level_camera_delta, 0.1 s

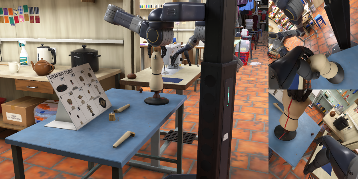R 316 299 1909, 0 100 0, -97 0 24, 96, tips 15 -12 123, 21 106 124, 4 106 125, -13 106 122, -28 105 102. L 134 220 1759, 2 100 -1, -98 2 19, 61, tips 15 -10 124, 21 -85 126, 4 -86 125, -13 -82 121, -28 -82 109. Base. Camera 520, 0 24 97, 100 1 0

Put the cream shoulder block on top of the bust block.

R500500500t500500501i500500501m500500500r500500500l500500500 L500501500500500500504t500502500i500497500m500497500r500497500l500497500 B500500500
